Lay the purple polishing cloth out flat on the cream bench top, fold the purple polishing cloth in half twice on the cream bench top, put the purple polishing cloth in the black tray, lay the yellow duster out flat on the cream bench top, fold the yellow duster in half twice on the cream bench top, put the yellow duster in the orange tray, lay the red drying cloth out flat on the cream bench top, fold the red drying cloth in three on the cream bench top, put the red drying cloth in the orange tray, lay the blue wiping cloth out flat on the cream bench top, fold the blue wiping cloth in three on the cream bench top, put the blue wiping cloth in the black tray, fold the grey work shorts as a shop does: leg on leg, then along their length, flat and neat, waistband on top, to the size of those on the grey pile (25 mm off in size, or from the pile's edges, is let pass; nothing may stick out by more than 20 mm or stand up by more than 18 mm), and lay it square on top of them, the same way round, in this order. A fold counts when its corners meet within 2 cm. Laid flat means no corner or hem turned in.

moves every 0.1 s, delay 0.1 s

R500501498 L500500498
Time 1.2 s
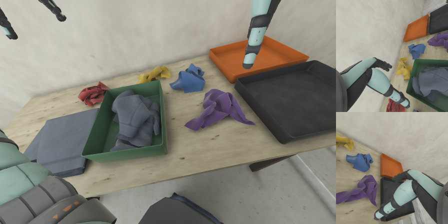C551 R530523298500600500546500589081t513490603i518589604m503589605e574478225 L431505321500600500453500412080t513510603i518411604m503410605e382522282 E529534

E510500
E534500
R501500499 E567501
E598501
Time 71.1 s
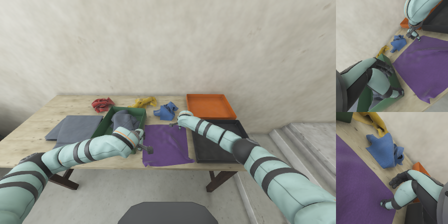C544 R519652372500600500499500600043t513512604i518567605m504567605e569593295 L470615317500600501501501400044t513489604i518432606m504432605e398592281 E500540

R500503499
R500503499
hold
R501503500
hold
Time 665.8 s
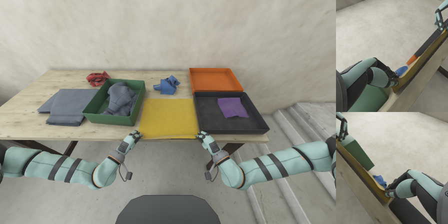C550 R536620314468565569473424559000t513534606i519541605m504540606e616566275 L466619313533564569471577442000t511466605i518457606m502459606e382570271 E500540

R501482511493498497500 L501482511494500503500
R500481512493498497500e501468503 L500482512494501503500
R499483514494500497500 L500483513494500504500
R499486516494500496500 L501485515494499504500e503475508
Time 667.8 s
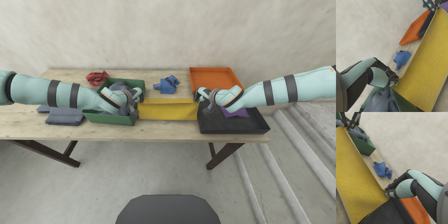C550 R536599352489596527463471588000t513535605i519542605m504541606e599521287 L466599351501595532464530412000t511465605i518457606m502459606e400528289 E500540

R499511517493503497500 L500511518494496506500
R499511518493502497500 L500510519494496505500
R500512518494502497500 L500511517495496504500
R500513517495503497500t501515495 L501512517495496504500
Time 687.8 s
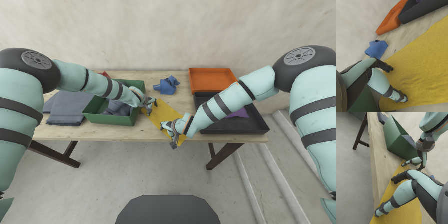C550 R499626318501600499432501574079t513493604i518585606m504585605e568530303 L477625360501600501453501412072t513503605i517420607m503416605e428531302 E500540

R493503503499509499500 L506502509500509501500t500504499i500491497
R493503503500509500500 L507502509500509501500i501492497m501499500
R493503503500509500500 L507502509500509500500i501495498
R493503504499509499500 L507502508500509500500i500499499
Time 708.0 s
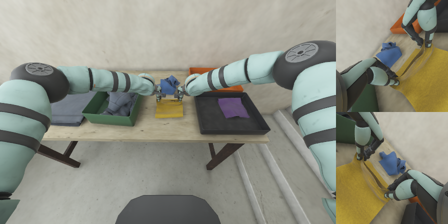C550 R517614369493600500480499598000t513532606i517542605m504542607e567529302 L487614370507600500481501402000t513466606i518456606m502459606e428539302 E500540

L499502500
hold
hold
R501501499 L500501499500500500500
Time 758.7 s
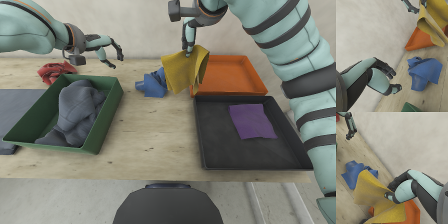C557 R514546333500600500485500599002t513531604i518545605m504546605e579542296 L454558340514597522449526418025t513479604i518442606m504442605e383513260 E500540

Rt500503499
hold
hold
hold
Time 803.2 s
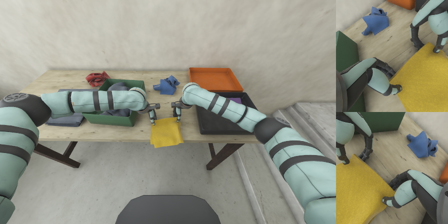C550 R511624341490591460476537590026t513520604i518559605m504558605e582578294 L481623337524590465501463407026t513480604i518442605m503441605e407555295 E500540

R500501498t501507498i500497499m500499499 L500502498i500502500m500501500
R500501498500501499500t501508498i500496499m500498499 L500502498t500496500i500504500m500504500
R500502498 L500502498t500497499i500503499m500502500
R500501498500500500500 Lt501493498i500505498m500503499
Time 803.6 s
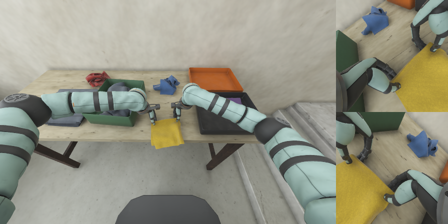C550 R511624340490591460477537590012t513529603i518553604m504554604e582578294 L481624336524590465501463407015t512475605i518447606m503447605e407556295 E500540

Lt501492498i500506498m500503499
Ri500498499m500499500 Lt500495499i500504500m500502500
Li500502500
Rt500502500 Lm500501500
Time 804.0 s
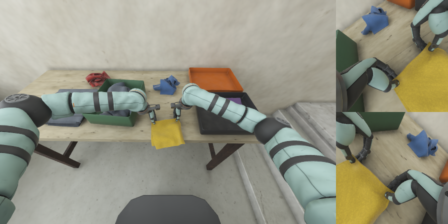C550 R511624340490591460477537590006t514532603i518550604m504552604e582578294 L481624336524590465501463407003t513468603i518453604m503450605e407556295 E500540

Rm500499500 Lt500497499i500503499
hold
Rt500502499i500498500m500499500 Lm500501499
Rm500499500 Lt500496499
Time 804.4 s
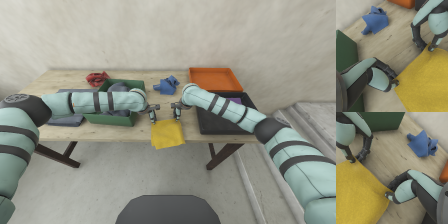C550 R511624340490591460477537590005t513533603i518550604m504550604e582578294 L481624336524590465501463407003t513467603i518453604m503451605e407556295 E500540

Rt500502499
Rm500499500 Lm500501500
hold
Li499503499
Lm500502500
hold
Li500504499
R500497498 L500497499500501500500
R500492497501502500500 L500491498t500495499
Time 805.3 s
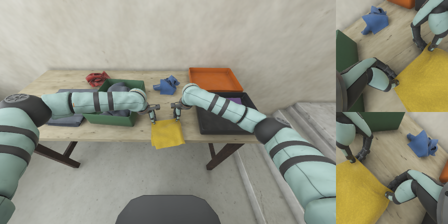C550 R511624340490591460477537590004t514533603i518549604m504549604e582578294 L481624336524590465501463407002t513467603i517453605m503452605e407556295 E500540

R500485495501503501500 L500484496501502500500
R501478494501504501500 L499478495502502500500
R501474493502505500500 L499475495502502500500m500502499
R500473493502505500500i500498500 L500473496502503500500i500504498
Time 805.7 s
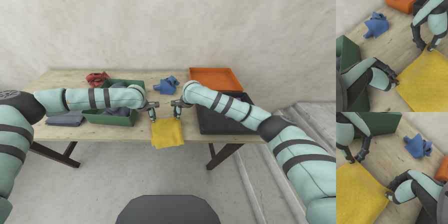C550 R512617339488591461480536591004t513533603i518549604m504549604e585574294 L481617335523591465499465406002t513467604i518454605m503452605e405552295 E500540

R501473494501504501500 L500473496501503500500
R502473494501504501500 L499473497501502500500i500504499
R502473495501504500500t500503500m500499500 L499472497502501500500
R502473495501504500500i500498499 L499473497501501500500
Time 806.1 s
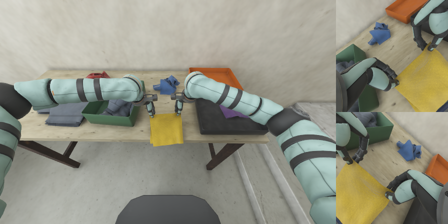C550 R512605336485592465487533593004t513533603i518549605m504549604e588567296 L481605334522592467495467406001t513467604i518454605m503452605e403544294 E500540

R502472495501504500500i500497499 L499473498501502500500t500495498
R501473496501503500500t500503499m500498500 L500473499i499505498
R501473499i499497499 L500474500
R499473500t500504499i499497499 L500474502
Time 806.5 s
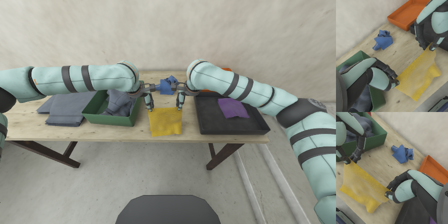C550 R512593335483593468492531595002t514534603i518548604m504549605e590558297 L481592334521593469494469405001t513467604i518454605m503452605e402537292 E500540

R499473501 L500473503
R500473501 L500473502
R500476501i500496499e496487502 L500477502
R500483501m500498499 L500483502
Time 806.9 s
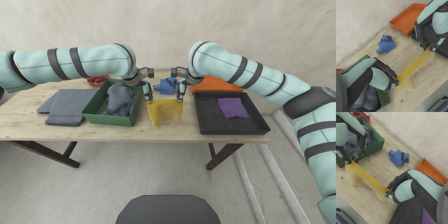C550 R512580335483593468492531595002t514534603i517548604m504548605e589550298 L481580335521592468494469405001t513467604i517454605m503452605e403531291 E500540

R500490500 L500491501
L500497500
hold
hold
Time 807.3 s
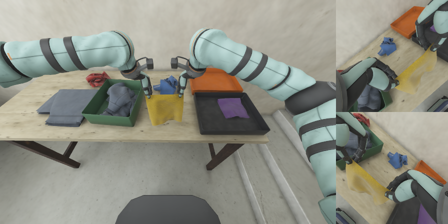C550 R512575336483593468492531595002t514534603i517548605m503548605e588547299 L481576336521592468494469405001t513467604i517454605m503452605e403529291 E500540

hold
hold
hold
hold
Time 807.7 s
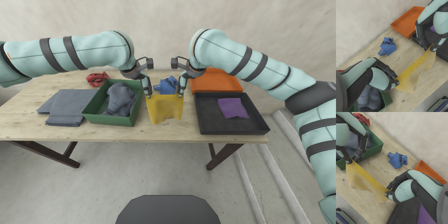C550 R512575336483593468492531595002t514534603i517548605m503548605e588547299 L481576336521592468494469405001t513467604i517454605m503452605e403529291 E500540

hold
hold
hold
hold
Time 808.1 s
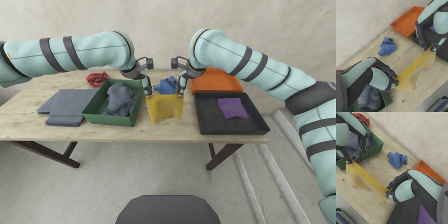C550 R512575336483593468492531595002t514534603i517548605m503548605e588547299 L481576336521592468494469405001t513467604i517454605m503452605e403529291 E500540

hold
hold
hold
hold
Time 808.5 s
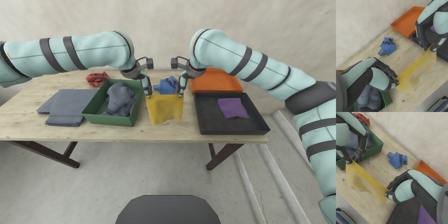C550 R512575336483593468492531595002t514534603i517548605m503548605e588547299 L481576336521592468494469405001t513467604i517454605m503452605e403529291 E500540

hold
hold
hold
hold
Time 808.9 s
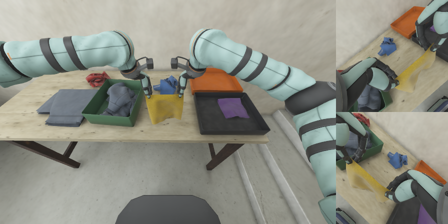C550 R512575336483593468492531595002t514534603i517548605m503548605e588547299 L481576336521592468494469405001t513467604i517454605m503452605e403529291 E500540

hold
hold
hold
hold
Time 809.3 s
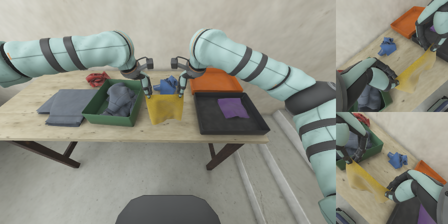C550 R512575336483593468492531595002t514534603i517548605m503548605e588547299 L481576336521592468494469405001t513467604i517454605m503452605e403529291 E500540

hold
R498497498501504500500 L498497502501503500500
R495493497502507500500 L497493506502507500500
R493489496502510499500 L496488509502510500500
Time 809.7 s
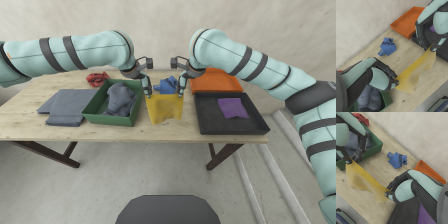C550 R512575336482593469495531595002t514534603i517548605m503548605e588547299 L480575336521593468492469405001t513467604i517454605m503452605e403529291 E500540

R491486495502513499500 L494485511502513500500
R490485495502515500500 L493484512503514499500
R490485496502515500500 L494485512503514499500
R490485496503515499500 L494484513503514500500
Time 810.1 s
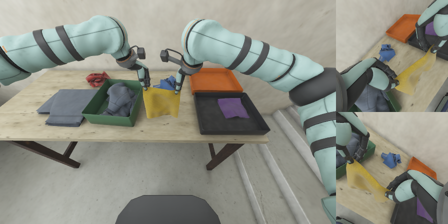C550 R508569335477594475513528595002t513534603i517548605m503548605e584538300 L478569341515594468474473407001t513467603i517454605m503452605e403529291 E500540

R490485496503515499500 L494483513503514500500
R489485496502515499500 L495484511502514499500
R487485497502515499500 L496486510502514499500
R486486497502515499500 L496486510502514499500
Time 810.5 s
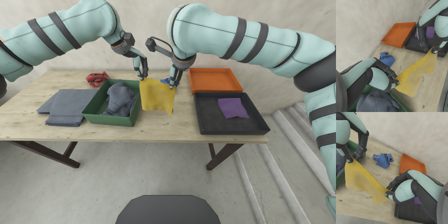C550 R503562334474595485535524590002t513534603i517548605m503548605e578527300 L475561347509595469454476414001t513467603i517454605m503452605e405530293 E500540

R484486497502514499500 L496486510502515499500
R484486498502514499500e473480497 L495487511502514499500
R484487498503515499500 L494487511502514498500
R484486497503515499500 L494487510502514498500
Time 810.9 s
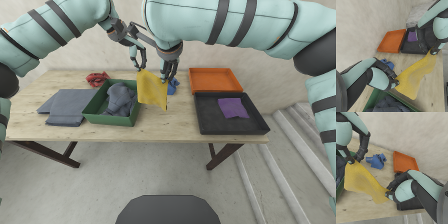C550 R496555333473596493555521581002t513534603i517548605m503548605e567516298 L473554352504595470436479426001t513467604i517454605m503452605e410530295 E500540

R485485497502514498500e471471487 L494486509502514499500
R488489497501511499500 L496490506502511500500
R492492497502508500500e482485491 L498493504502508500500
R497497498501505500500
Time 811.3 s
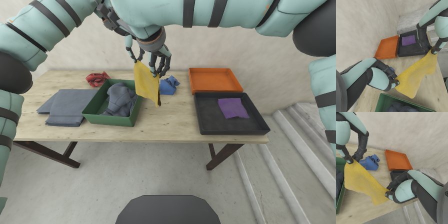C550 R489550333474597502571518568002t513534603i517548605m503548605e555506294 L470549357500596472422483440001t513467603i517454605m503452605e417529298 E500540

hold
R500500499
hold
hold
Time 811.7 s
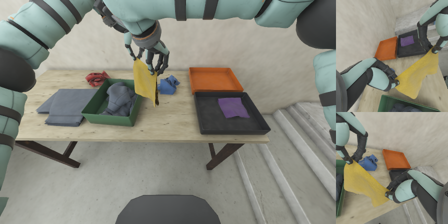C550 R488548333474597503574517565002t513534603i517548605m503548605e553504292 L469548358499596473420483443001t513467603i517454605m503452605e418528298 E500540

hold
hold
hold
hold
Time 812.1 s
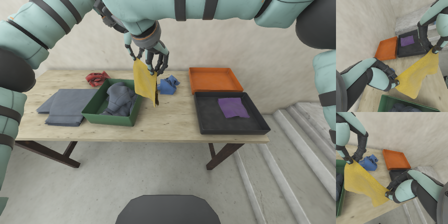C550 R488548333474597503574517565002t513534603i517548605m503548605e553504292 L469548358499596473420483443001t513467603i517454605m503452605e418528298 E500540

hold
L501500498
hold
hold
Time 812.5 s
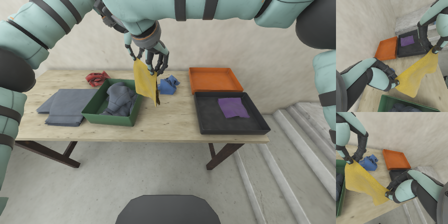C550 R488548333474597503574517565002t513534603i517548605m503548605e553504292 L470548358499596473420483443001t513467603i517454605m503452605e418528298 E500540

hold
hold
R502501499
R506500501501497499500 L503500499501497499500
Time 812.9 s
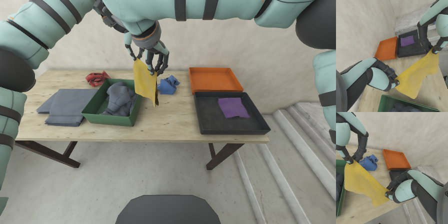C550 R488548333474597503574517565002t513534603i517548605m503548605e553504292 L470548358499596473420483443001t513467603i517454605m503452605e418528298 E500540

R511500504501494499500e512499500 L506500499501494498500
R517500507502491499500 L510500498502491498500
R522500509503487498500e525504503 L512501497503487498500
R524500510503486497500 L513501498503486497500
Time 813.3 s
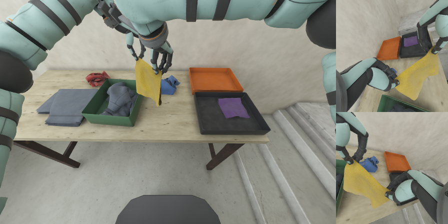C550 R493549335475597503568515572002t513534603i517548605m503548605e558504293 L472548358503597475425486436001t513467603i517454605m503452605e416529297 E500540

R523499510503487497500 L514500498502486497500
R523500510502487498500 L513501498502486497500
R524500511502487498500 L513500498503486497500
R524501510503487498500 L514500498503486498500
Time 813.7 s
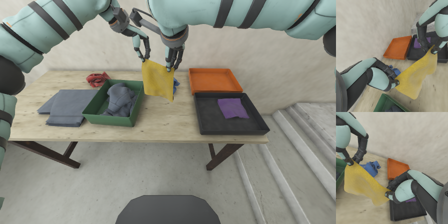C550 R503549340479598502552510585002t513534603i517548605m503548605e570509294 L478549358512597480440491420001t513467603i517454605m503452605e412529296 E500540

R524501509504487498500 L515499497504487498500
R524500511505488498500e527523501 L517499498505487498500
R523499514506488499500 L519499499506487498500e506490500
R522501515506488499500 L519500501506487498500
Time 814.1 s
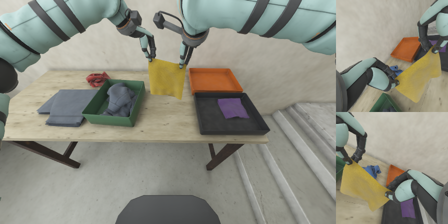C550 R513548345481598504534503594002t513534603i517548605m503548605e583516294 L485548358519598489458498409001t513467603i517454605m503452605e412526295 E500540

R523500515506489499500 L519499501506487498500
R522502514506489499500 L519501500506487498500
R522501515506488499500 L518500500507487498500
R523501515506488499500 L518501501506487498500
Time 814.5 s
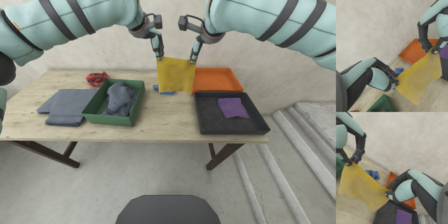C550 R523548353482598509517494598002t513534603i517548605m503548605e593524293 L493548359522597502477507403001t513467603i517454605m503452605e416522296 E500540

R522500513506489499500 L519501501506488498500
R518500510505491500500 L515501500505490499500
R513500507504494500500 L511501499504493499500
R506501504503497500500 L505501499502496500500
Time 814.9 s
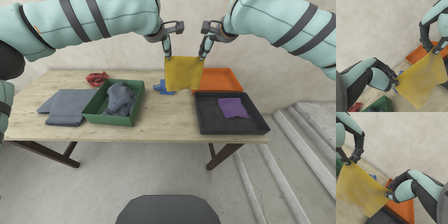C550 R533548359481597514500486599002t514534603i517548605m503548605e600530289 L501548360523596514495516401001t513467603i517454605m503452605e423519297 E500540

hold
hold
hold
L500500499
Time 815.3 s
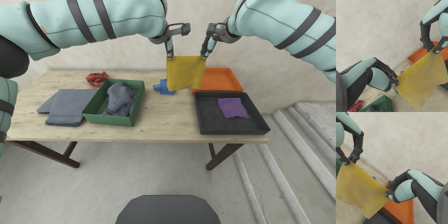C550 R534548361480597516497483599002t514534603i517548605m503548605e602532289 L502548361523596517499518402001t513467603i517454605m503452605e425518297 E500540

R500500498
hold
B506495500
B516486500
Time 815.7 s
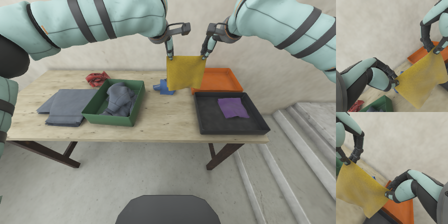C550 R534548360480597516497483599002t514534603i517548605m503548605e602532289 L503548361523596517499518402001t513467603i517454605m503452605e425518297 E500540

L502503502500500500500 B527478500
B535471500
B541466500
B545463500
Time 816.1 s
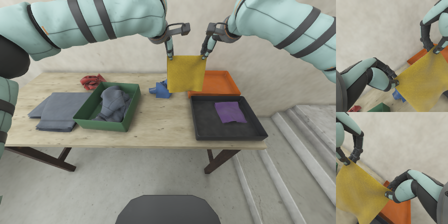C550 R534548361480597516498483599002t514534603i517548605m503548605e602532290 L503548361523596517499518402001t513467603i517454605m503452605e425519298 E500540

B546463499
B544465499
B539468500
B532473500
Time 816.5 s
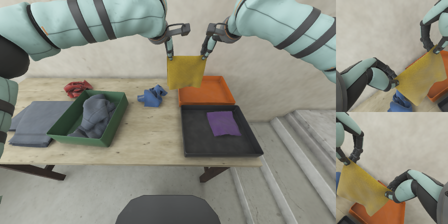C550 R534548361480597516498483599002t514534603i517548605m503548605e602532288 L502548361523596517499518402001t513467603i517454605m503452605e424518297 E500540

B523481500
B512490500
hold
hold
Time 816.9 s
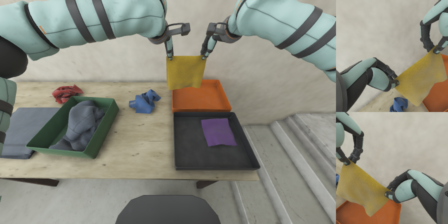C551 R534548360480597516498484599002t514534603i517548605m503548605e601531287 L502548360523596517499517402001t513467603i517454605m503452605e423518295 E500540

hold
hold
hold
hold
